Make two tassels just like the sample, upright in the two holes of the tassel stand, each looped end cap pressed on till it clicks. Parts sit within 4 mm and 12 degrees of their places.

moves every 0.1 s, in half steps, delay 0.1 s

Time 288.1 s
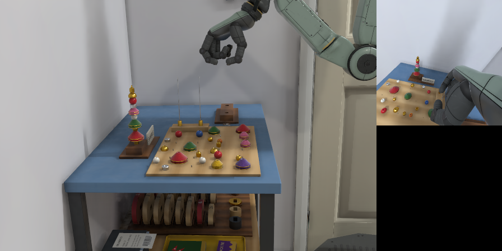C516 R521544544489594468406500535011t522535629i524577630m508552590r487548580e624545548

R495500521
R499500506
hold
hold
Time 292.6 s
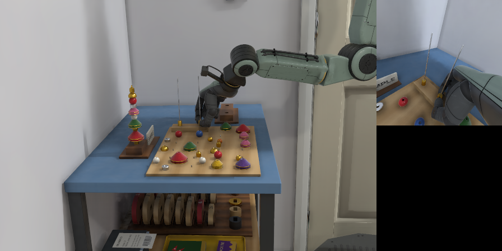C516 R505592554467594492476500597003t523540629i524572630m508552590r487548580e620545544

Rt500499500i499500500
Rt500501499i500498499m500500498r500500498
Rt500502498m500499496r500500496
Rt500504498i500496498
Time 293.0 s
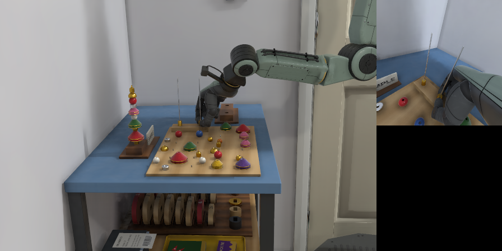C516 R505592554467594492476500597002t522540628i524569630m508552589r487548579e620545544

R500490500m500500496r500500496
R500480500m500500496r500500497
R500472500i501497499m500500496r500500497
R500468500m500500496r500501497
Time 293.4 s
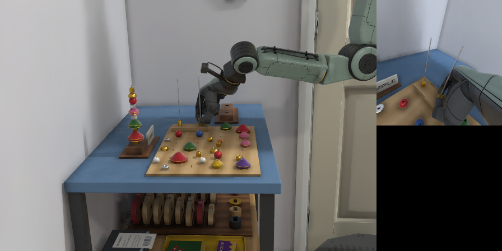C516 R505589554467594492476500597000t522541628i524569630m508552583r487548574e620545544

R500466500m500500496r500501497
R500468500
R500478500m500501498r500501498
hold
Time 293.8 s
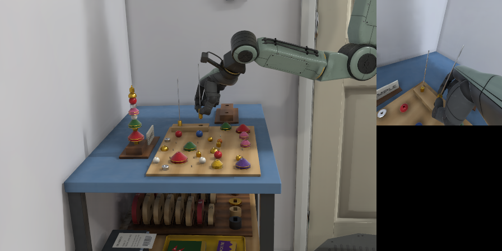C516 R505583554467594492476500597000t522541628i525569630m508552579r487549571e619544544

hold
hold
R507500512
R515498529
R530498553
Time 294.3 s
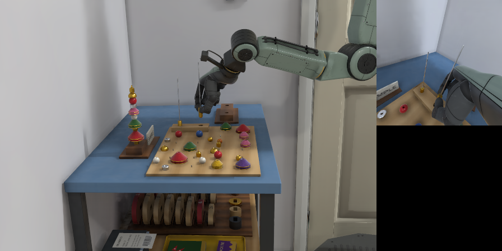C516 R505582555467594492476500597001t522541628i525569630m508553578r487550570e619544544

R541498572
R547498584
R545498590
R547498590
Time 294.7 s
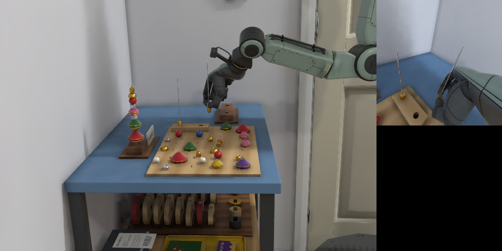C516 R512581567467594492476500597001t522541628i525569630m508553578r487550570e628545547

R550500589
R550498589
R548496589
R546498586
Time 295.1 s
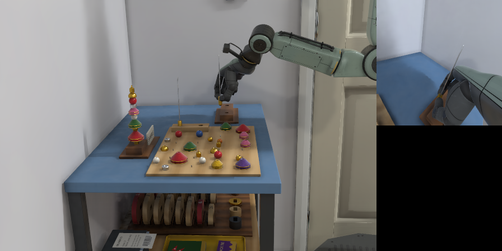C516 R522581587467594491476501597001t522541628i525569630m508553578r487550570e636546547

R545500584
R537504567
R526508544t501503499i500496498r500501499
R513516522
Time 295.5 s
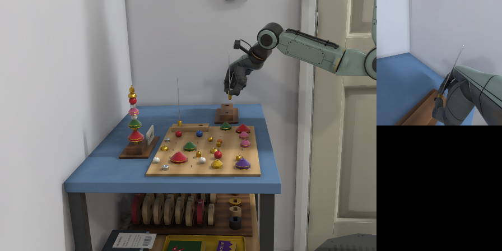C516 R533581608467594491476500597001t522541628i525569630m508553578r487550570e638546545

R504520509
R500514502
hold
hold
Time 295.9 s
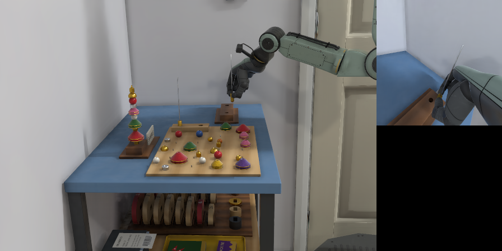C516 R535584611467594492476500597001t522541628i524568630m508553578r487551569e639546545

hold
R494500499
R488500497
R486502498
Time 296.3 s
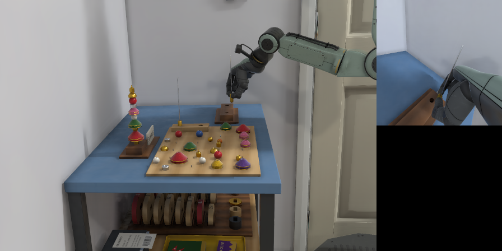C516 R534585611467594492476500597001t522541628i524568630m508553578r487551569e639546545

R486502498
R486500497
R490500498
R494502500
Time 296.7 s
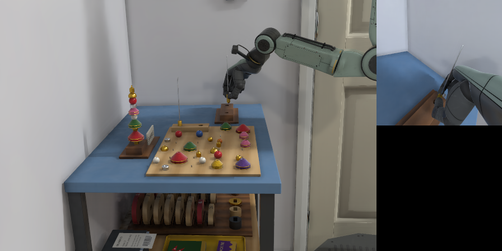C516 R531585610467594492476500597001t522541628i524568630m508553578r487551569e636546546

R496502499
R498502500
R500504500
R500506500
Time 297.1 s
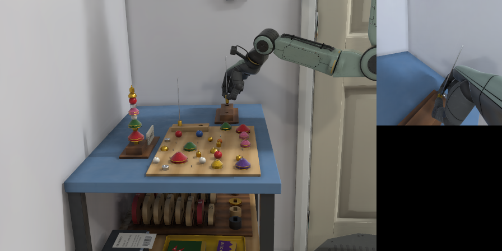C516 R530586610467594492476500597001t522541628i524568630m508553578r487551569e636546546

R500508500
R500508500
R500506500
R500506500
